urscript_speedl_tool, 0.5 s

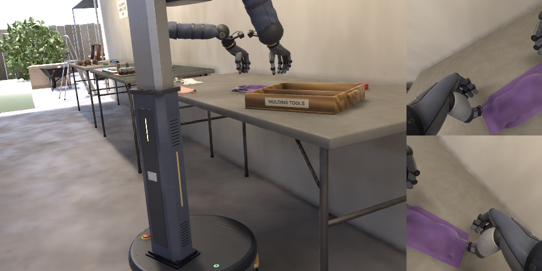R 325 187 1812, -5 100 5, 72 0 69, 29, tips 14 25 124, 21 69 126, 4 69 125, -12 69 122, -27 71 109. L 184 188 1964, 5 100 -5, -72 0 -69, 29, tips 15 -25 124, 21 -69 125, 4 -68 125, -12 -69 122, -27 -71 109. Base. Camera 1086, -2 25 97, 100 8 0

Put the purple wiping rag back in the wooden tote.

speedl(in_tool([0.000, -0.002, 0.049, 0.07, 0.00, 0.01]), a=5) # right
rq_move(179) # right
set_thumb([0.000, 0.000, 0.000]) # right
set_index([0.000, 0.000, 0.000]) # right
set_middle([0.000, 0.000, 0.000]) # right
set_ring([0.000, 0.000, 0.000]) # right
set_little([0.000, 0.000, 0.000]) # right
speedl(in_tool([-0.002, 0.007, 0.049, -0.07, 0.00, 0.00]), a=5) # left
rq_move(180) # left
set_thumb([0.000, 0.000, 0.000]) # left
set_index([0.000, 0.000, 0.000]) # left
set_middle([0.000, 0.000, 0.000]) # left
set_ring([0.000, 0.000, 0.000]) # left
set_little([0.000, 0.000, 0.000]) # left
set_base([0.000, 0.000, 0.000])
